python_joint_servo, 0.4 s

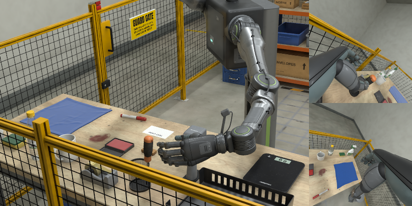R joints 120 0 39 12 -116 33, 684 119 634, 0 0 -100, 100 0 0, 114, tips 18 -13 147, 25 124 148, 5 125 149, -15 125 145, -33 123 122. L joints 15 76 31 152 -68 -13, 561 846 225, 57 -78 -26, -82 -57 -6, 67, tips 17 -13 148, 25 -98 149, 5 -98 149, -15 -99 145, -32 -101 130. Torso joints 772. Camera 804 2144 985, -14 -90 -42, -98 18 -6
right.servo_j([2.091, -0.002, 0.680, 0.205, -2.029, 0.582])
right.gripper.move(0.114)
right.move_thumb(0.018, -0.013, 0.147)
right.move_index(0.025, 0.124, 0.148)
right.move_middle(0.005, 0.125, 0.149)
right.move_ring(-0.015, 0.125, 0.145)
right.move_little(-0.033, 0.123, 0.122)
left.servo_j([0.254, 1.318, 0.542, 2.654, -1.185, -0.233])
left.gripper.move(0.067)
left.move_thumb(0.017, -0.013, 0.148)
left.move_index(0.025, -0.098, 0.149)
left.move_middle(0.005, -0.098, 0.149)
left.move_ring(-0.015, -0.099, 0.145)
left.move_little(-0.032, -0.101, 0.130)
torso.move(0.772)

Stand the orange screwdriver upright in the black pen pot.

finish()
